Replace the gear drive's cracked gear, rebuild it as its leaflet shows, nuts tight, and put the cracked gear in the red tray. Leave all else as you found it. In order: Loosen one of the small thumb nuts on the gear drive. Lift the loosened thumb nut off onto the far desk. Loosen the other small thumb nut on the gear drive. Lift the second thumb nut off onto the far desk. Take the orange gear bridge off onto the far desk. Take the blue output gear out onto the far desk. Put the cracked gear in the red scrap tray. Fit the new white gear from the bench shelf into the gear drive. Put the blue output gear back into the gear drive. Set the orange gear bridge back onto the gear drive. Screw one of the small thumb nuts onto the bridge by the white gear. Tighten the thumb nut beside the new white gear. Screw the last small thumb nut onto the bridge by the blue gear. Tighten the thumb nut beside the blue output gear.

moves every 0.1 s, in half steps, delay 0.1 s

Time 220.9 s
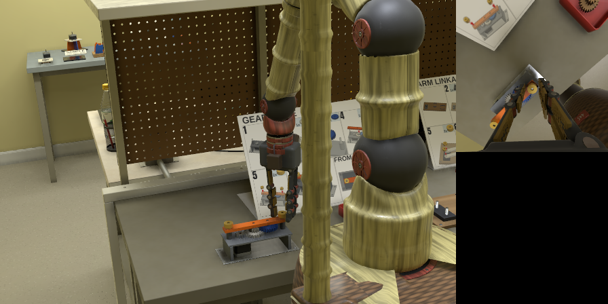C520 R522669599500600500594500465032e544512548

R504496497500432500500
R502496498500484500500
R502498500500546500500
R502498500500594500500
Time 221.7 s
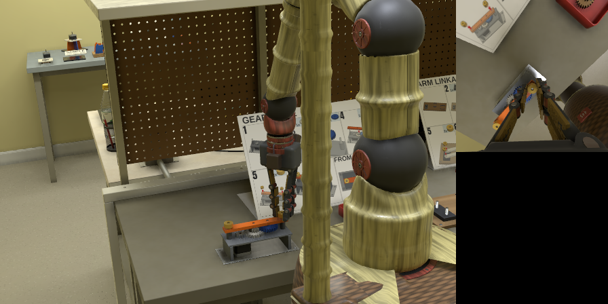C520 R522669599500600500580500440020e545512548

R502498498500618500500
R502498498500618500500
R502498498500620500500
R500498498500620500500
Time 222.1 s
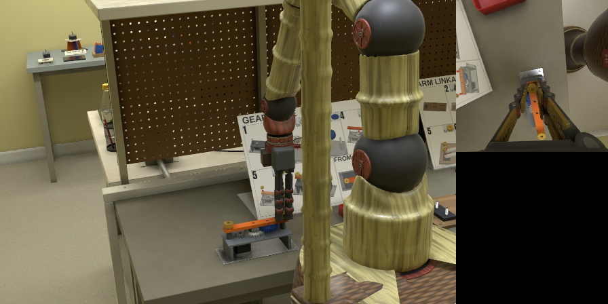C520 R523669599500600500503500400020e545512548

R500496498502618500500
R500496498502618500500
R500496498500618500500
R500496498500620500500
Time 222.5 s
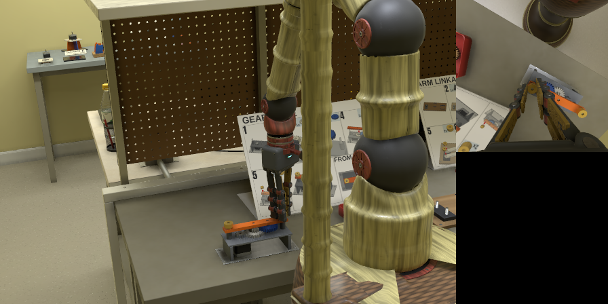C520 R523669599500600500424500435020e545512548

R500496500500620498500
R500496500500620498500
R500496500502620500500
R500496502504620499500
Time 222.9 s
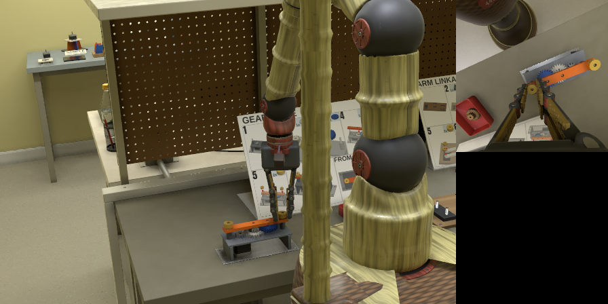C520 R522669599501600499402501518020e544512549

R500496502502622500500
R500496500500624500500
R500496500500622498500
R500496500502620498500
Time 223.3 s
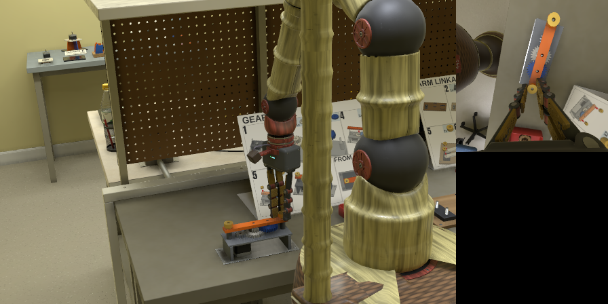C520 R523669599500600500453500588020e545512548

R502496500502622500500
R500496500502622500500
R502496502500620500500
R502496500500612500500
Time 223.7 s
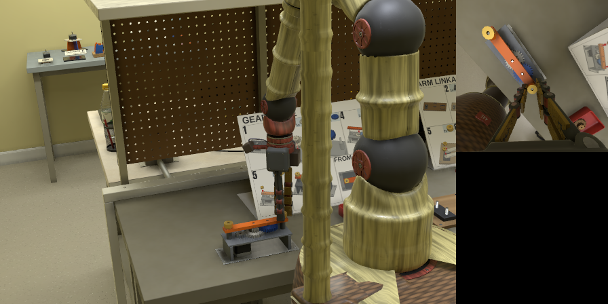C520 R522669599500600500540500592020e544512548

R504496497500572500490
R502496500502526500490
hold
R502494500500502500500
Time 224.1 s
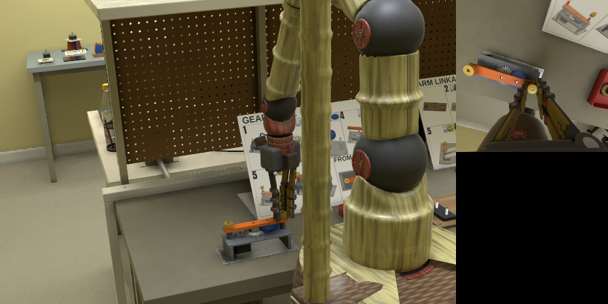C520 R522669599500600500581500559020e545512548

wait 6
R502492500
hold
hold
R502490500500500500516
hold
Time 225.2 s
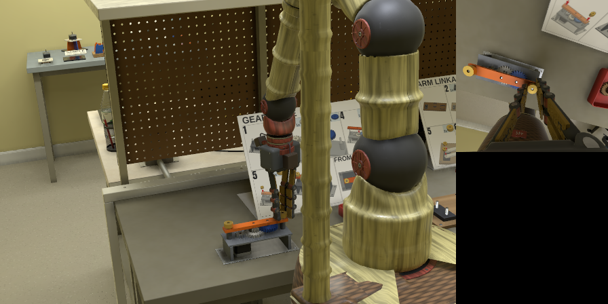C520 R522669599500600500581500559020e545512548

R502488500
hold
hold
hold
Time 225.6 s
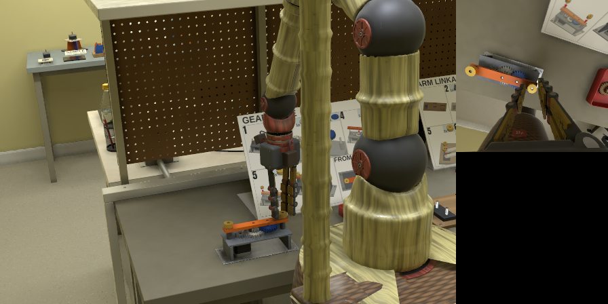C520 R522668599500600500581500559033e545511547

R502500500
hold
hold
hold
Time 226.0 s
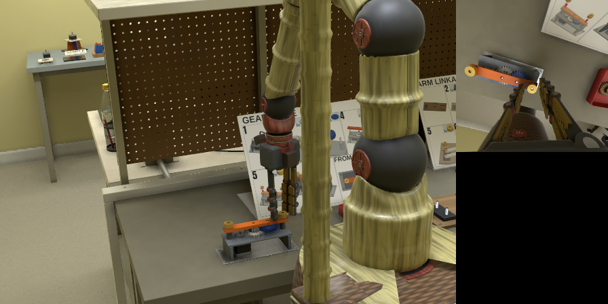C520 R522668599500600500581500559036e545512548

hold
hold
R502500498
hold
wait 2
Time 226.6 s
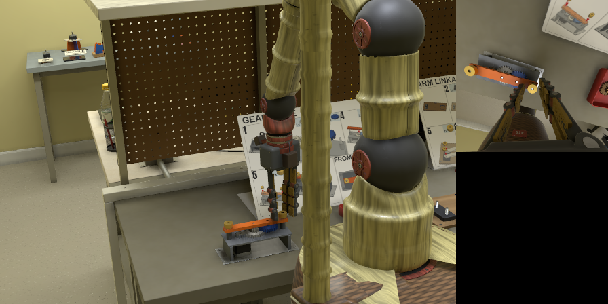C520 R522669599500600500581500559036e545512548

R504480499
R504464499501498504500
R502462500502492512500
R502472498503484520540
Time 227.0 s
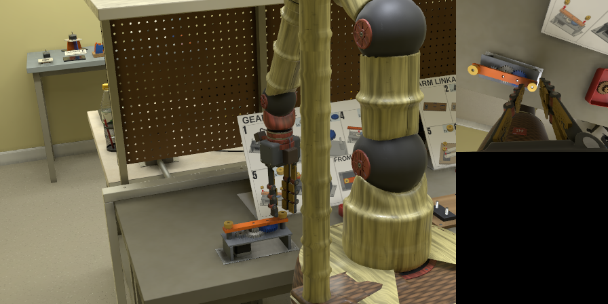C520 R522665599499600500581501559036e546510545

R500474498506476525540
R500472500509472531540
R500470498512470534540
R499470494514470534540
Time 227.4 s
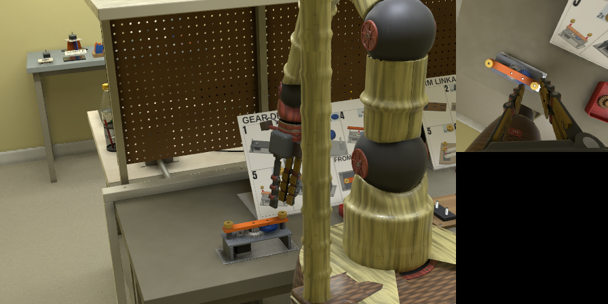C520 R522659599481598503569511572038e553507539

R497470492516470534540
R496470489518470533540
R495472485520472535540
R493474483522474535540
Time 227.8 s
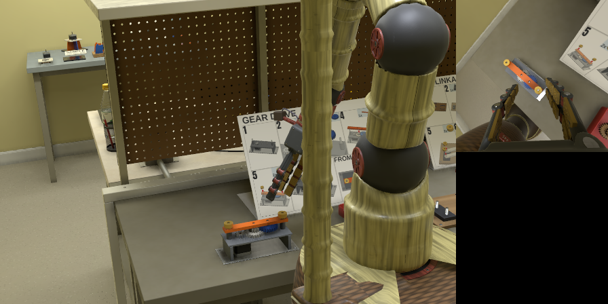C520 R521653598456590508547516587070e561509529

R493476483524474532540
R495476481524476530540
R495480483521482525535
R495484485518486521500
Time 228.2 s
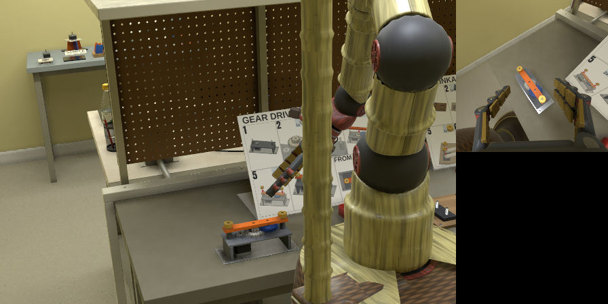C520 R519648594434575512526508596105e565514523

R498488488513490516500
R499490492508494511500
R499492494505496505500
hold
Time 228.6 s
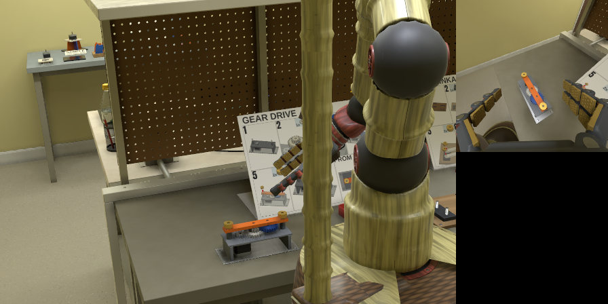C520 R519646592425565514518500598132e566517522

R502498498
hold
hold
hold
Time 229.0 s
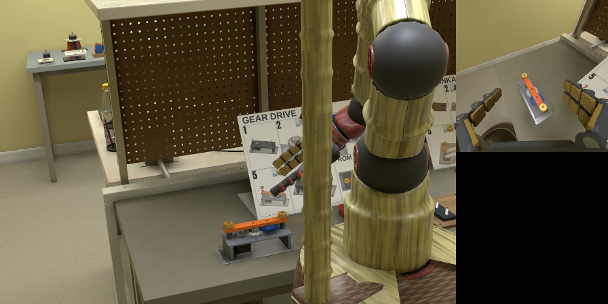C520 R519646592425564514517499599132e566517521

hold
hold
hold
hold
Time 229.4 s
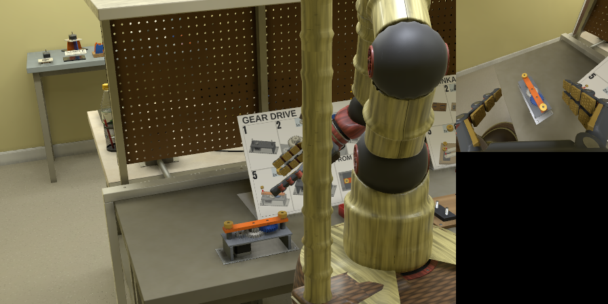C520 R519646592425564513517499599132e566517521

hold
hold
hold
hold
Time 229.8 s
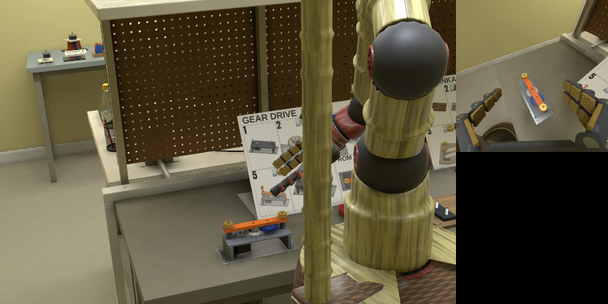C520 R519646592425564513517499599132e566517521

done
